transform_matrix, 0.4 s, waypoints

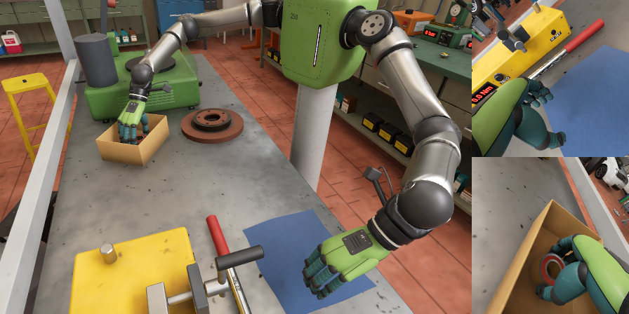R 676 -183 23, -1 0 -100, 81 58 -1, 52, tips 16 15 125, 21 82 125, 4 82 126, -12 75 122, -27 88 110. L 574 549 58, -2 -8 -100, -92 39 -1, 62, tips 15 -9 124, 21 -85 126, 4 -86 125, -12 -86 122, -27 -88 109. Camera 915 716 581, -47 -66 -59, -81 59 -1
right matrix: -0.580 0.815 -0.011 0.676 0.815 0.580 -0.003 -0.183 0.004 -0.010 -1.000 0.023; gripper: 0.052; thumb: 0.016 0.015 0.125; index: 0.021 0.082 0.125; middle: 0.004 0.082 0.126; ring: -0.012 0.075 0.122; little: -0.027 0.088 0.110
left matrix: -0.392 -0.920 -0.021 0.574 -0.917 0.392 -0.079 0.549 0.081 -0.011 -0.997 0.058; gripper: 0.062; thumb: 0.015 -0.009 0.124; index: 0.021 -0.085 0.126; middle: 0.004 -0.086 0.125; ring: -0.012 -0.086 0.122; little: -0.027 -0.088 0.109

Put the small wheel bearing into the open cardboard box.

right matrix: -0.580 0.815 -0.008 0.676 0.815 0.580 -0.003 -0.183 0.002 -0.008 -1.000 0.020; gripper: 0.054; thumb: 0.016 0.014 0.125; index: 0.021 0.083 0.125; middle: 0.004 0.084 0.126; ring: -0.012 0.077 0.122; little: -0.027 0.089 0.110
left matrix: -0.392 -0.920 -0.021 0.574 -0.917 0.392 -0.080 0.549 0.082 -0.012 -0.997 0.058; index: 0.021 -0.086 0.126; middle: 0.004 -0.085 0.125; ring: -0.012 -0.085 0.122
